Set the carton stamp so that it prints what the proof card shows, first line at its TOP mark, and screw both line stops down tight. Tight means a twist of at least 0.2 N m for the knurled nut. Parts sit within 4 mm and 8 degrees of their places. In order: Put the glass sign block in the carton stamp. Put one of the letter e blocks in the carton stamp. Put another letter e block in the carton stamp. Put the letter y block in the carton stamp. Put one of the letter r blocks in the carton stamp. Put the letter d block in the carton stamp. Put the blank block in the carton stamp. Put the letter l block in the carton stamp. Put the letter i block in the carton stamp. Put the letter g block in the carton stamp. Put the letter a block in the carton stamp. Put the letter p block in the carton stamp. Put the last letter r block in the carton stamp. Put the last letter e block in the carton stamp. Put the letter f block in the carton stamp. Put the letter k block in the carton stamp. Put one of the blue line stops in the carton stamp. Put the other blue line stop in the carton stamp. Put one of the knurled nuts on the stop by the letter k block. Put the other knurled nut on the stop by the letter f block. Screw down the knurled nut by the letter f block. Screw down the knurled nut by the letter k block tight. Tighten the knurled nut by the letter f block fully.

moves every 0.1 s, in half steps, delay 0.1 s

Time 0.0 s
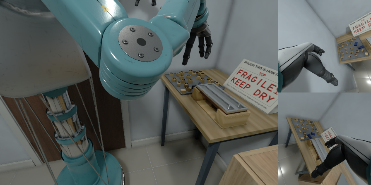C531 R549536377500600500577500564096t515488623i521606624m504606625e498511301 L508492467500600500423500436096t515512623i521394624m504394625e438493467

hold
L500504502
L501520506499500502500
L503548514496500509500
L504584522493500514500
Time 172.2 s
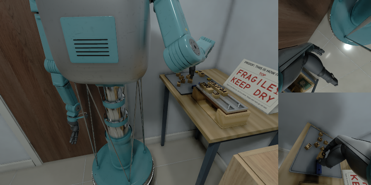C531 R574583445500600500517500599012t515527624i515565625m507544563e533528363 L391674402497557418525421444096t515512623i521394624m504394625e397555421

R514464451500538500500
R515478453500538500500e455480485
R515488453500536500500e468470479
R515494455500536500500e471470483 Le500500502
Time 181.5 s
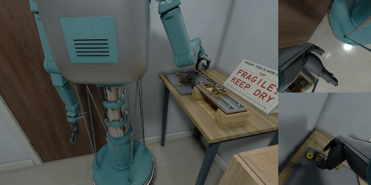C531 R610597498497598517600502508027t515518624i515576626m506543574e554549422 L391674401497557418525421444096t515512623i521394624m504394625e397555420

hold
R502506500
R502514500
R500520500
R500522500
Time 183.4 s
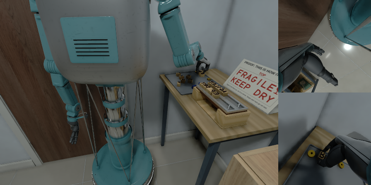C531 R610603498497598517600502508015t515525625i515568626m506543574e553550423 L391674402497557418525421444096t515512623i521394624m504394625e397555420

Rt501504499i501495499
Rt501509497i501491497m500500498
Rt501514495i502487495m500500497
Rt501515496i502487496
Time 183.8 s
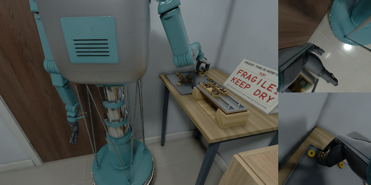C531 R610603498497598517600502508013t515527625i515565626m506543573e553550422 L391674402497557418525421444096t515512623i521394624m504394625e397555420

Ri502486496m500500497
Rm500500497
Rm500500497
Rm500500497
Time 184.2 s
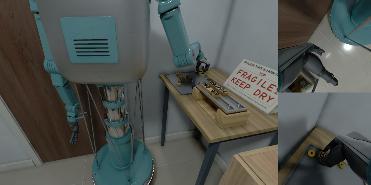C531 R610603498497598517600502508012t515527624i515565625m506544570e553550422 L391674402497557418525421444096t515512623i521394624m504394625e397555420

R498484500
R498454500m500500497e513494493
R498444492500492500500
R498460476499478496500m500500497
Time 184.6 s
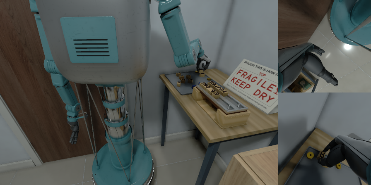C531 R610597498497598517600501508012t515528624i515565625m506544566e554549422 L391674402497557418525421444096t515512623i521394624m504394625e397555420

R498478461497466495500
R499484457497462495500
R497486457499462494500m500501498
R497488455499462494500
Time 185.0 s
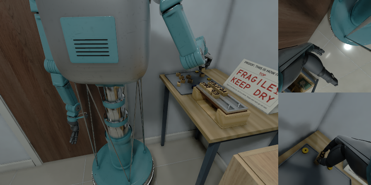C531 R609592490497599515595498532012t515528624i515565625m506544564e558546409 L391674402497557418525421444096t515512623i521394624m504394625e397555420

R497486455497462495500
R497484457497462495500
R497484457497462495500
R495486458497462495500
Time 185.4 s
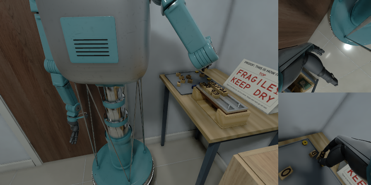C531 R609589481498599512582495557012t515528624i515565625m506545562e563539394 L391674402497557418525421444096t515512623i521394624m504394625e397555420

R495484458497464497500
R497486457497464497500e534430448
R497486457497462497500
R495484458497462497500
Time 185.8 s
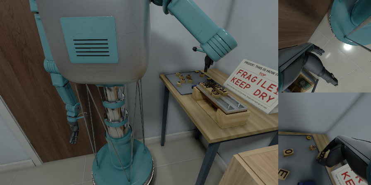C531 R608585472499600509563494578012t515528624i515565625m506545562e569526382 L391674401497557418525421444096t515512623i521394624m504394625e397555420

R496484460497462497500e521436468
R496486460495462497500e510450475
R498486459495462497500e507456478
R497486457496462499500e501464479
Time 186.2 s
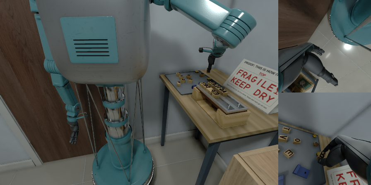C531 R607582463499600506538495592012t515528624i515565625m506545562e574512375 L391674402497557418525421444096t515512623i521394624m504394625e397555420

R497486457496462499500e491482480
R496484460498462499500e481502482
R494484460498462499500e473518484
R493484458496460499500e472526489
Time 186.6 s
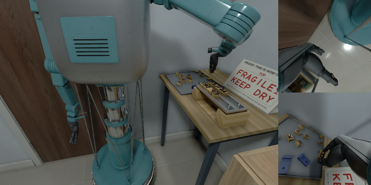C531 R606579454500600503512497599012t515528624i515565625m506545562e572508370 L391674402497557418525421444096t515512623i521394624m504394625e397555421

R495488456495460497500e474530494
R495490458496462499500e477530500
R497492457496462499500e483530506 Le499500496
R497494457494462500500e488530509
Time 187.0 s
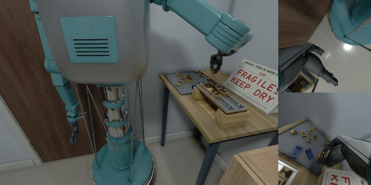C531 R605576445500600501483499599012t515528624i515565625m506545562e566514369 L391674402497557418525421444096t515512623i521394624m504394625e397555421

R497498457494462500500e493526512
R497500457494462500500e499516511
R497500457494462500500e503512512
R495498458494462501500
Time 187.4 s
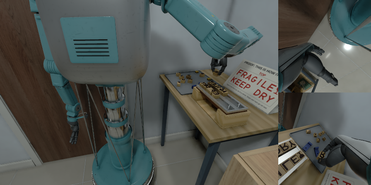C531 R604575435501600498456503590012t515528624i515565625m506545562e564519371 L391674402497557418525421444096t515512623i521394624m504394625e397555420

R497498457494462501500
R498500459494462501500
R498500459494462501500
R496500460494462501500
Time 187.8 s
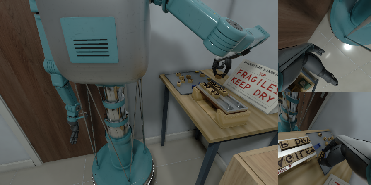C531 R604575426502600495433505574012t515528624i515565625m506545562e567517371 L391674401497557418525421444096t515512623i521394624m504394625e397555420

R496500460494462501500
R496500460494462501500
R495500458495462503500
R495500458495462503500
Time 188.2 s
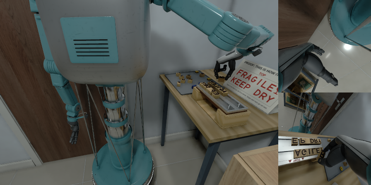C531 R603575417503600492415507552012t515528624i515565625m506545562e569513371 L391674402497557418525421444096t515512623i521394624m504394625e397555420

R495500458495462503500
R495500458495464503500
R495500458494464501500
R498500459492462502500
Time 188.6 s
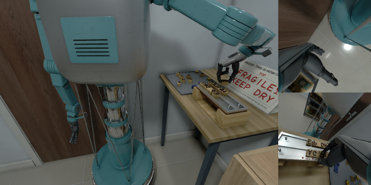C531 R602575408503599489404506526012t515528624i515565625m506545562e571510370 L391674402497557418525421444096t515512623i521394624m504394625e397555420

R498498459493462504500
R497500457495462505500
R495500458495462505500
R495502458493462504500
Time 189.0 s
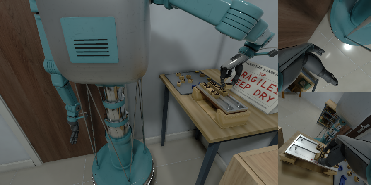C531 R601575399504599486400503498012t515528624i515565625m506545562e573506369 L391674402497557418525421444096t515512623i521394624m504394625e397555420

R496502468495472503500
R498500486499486502500
hold
R500500500
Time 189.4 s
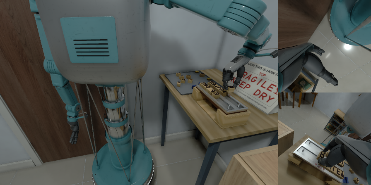C531 R601575393504599484402501481012t515528624i515565625m506545562e573503368 L391674402497557418525421444096t515512623i521394624m504394625e397555420

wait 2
R500506500
R500512502
R499518504
R499524504
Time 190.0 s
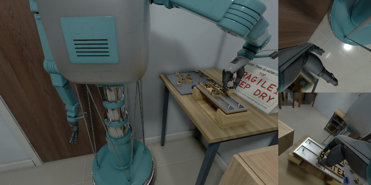C531 R601577394504599484402501481012t515528624i515565625m506545562e573503369 L391674402497557418525421444096t515512623i521394624m504394625e397555420

R499524504
R499520504
R501512504
hold
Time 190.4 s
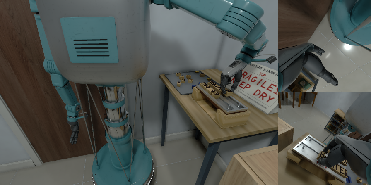C531 R600582395504599484402501481012t515528624i515565625m506545562e574506370 L391674402497557418525421444096t515512623i521394624m504394625e397555420

R500500500
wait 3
R500500498
R499502496
R499504496
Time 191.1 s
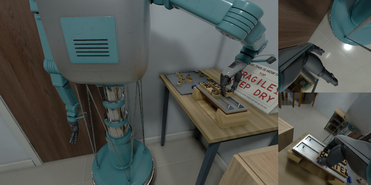C531 R600582394504599484402501481012t515528624i515565625m506545562e574506371 L391674402497557418525421444096t515512623i521394624m504394625e397555420

R500508498
R500510500
R500510502
R499508502
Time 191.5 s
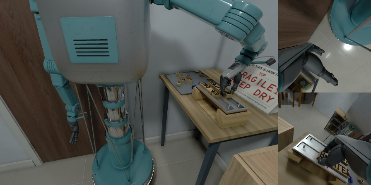C531 R600584394504599484402501481012t515528624i515565625m506545562e573507371 L391674402497557418525421444096t515512623i521394624m504394625e397555420

hold
R499502502
R499500502
hold
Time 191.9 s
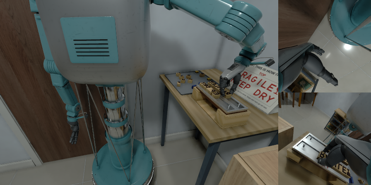C531 R600584394504599484402501481012t515528624i515565625m506545562e574507371 L391674402497557418525421444096t515512623i521394624m504394625e397555420

hold
Rt500510497i501489497
Rt500504499i500496499
Rt500499500i500501500
Rt500499500i500502500
Rt500498500i500502500
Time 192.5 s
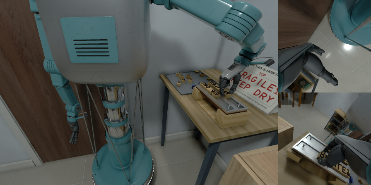C531 R600584395504599484402501481014t514527624i515566625m506545562e573507371 L391674402497557418525421444096t515512623i521394624m504394625e397555420

Rt500498500i500502500
Rt500496500i500504500
Ri500503500m500500501
Rm500499506
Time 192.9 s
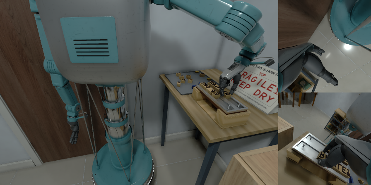C531 R600584395504599484402501481018t514524624i515569625m506545562e573507371 L391674402497557418525421444096t515512623i521394624m504394625e397555420

Rt501500500m500500507
Rm500500507
Rm500500506
Rm500499504
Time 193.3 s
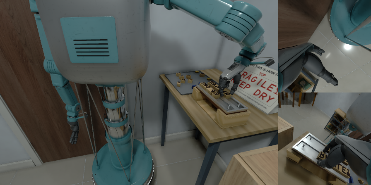C531 R600584395504599484402501481020t515522624i515571625m506544569e573507371 L391674402497557418525421444096t515512623i521394624m504394625e397555420

Rm500499503
Rm500500502
R500498500
R500490500
R500482500
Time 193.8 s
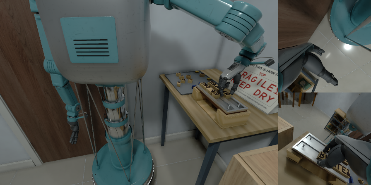C531 R600584395504599484402501481019t515523624i515571625m506543574e573507371 L391674402497557418525421444096t515512623i521394624m504394625e397555420

R500474498
R500468500
R497466511500502500500
R495470520500506500500
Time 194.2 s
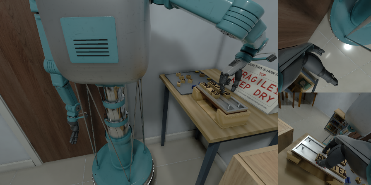C531 R600579395504599484402501481020t515523624i515571625m506543574e573505370 L391674402497557418525421444096t515512623i521394624m504394625e397555420

R498482515
R499494504
hold
R500500500
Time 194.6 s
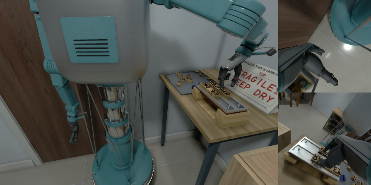C531 R599575397504599484401501484020t515523624i515571625m506543574e573504369 L391674402497557418525421444096t515512623i521394624m504394625e397555420

R500500506502502500500t500497500i500502500
R491500535504510499500t500496500i500504500
R481500569506520499500t500496500
R479500588506524499500
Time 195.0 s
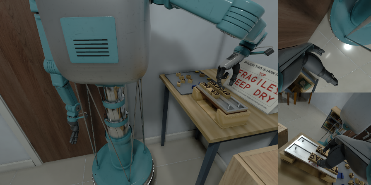C531 R598575402504599486401502489023t515520624i515574626m506543574e573505370 L391674401497557418525421444096t515512623i521394624m504394625e397555420

R480500592506524499500
R478502592506526499500
R478504592508526498500e511522528
R478504590508524500500
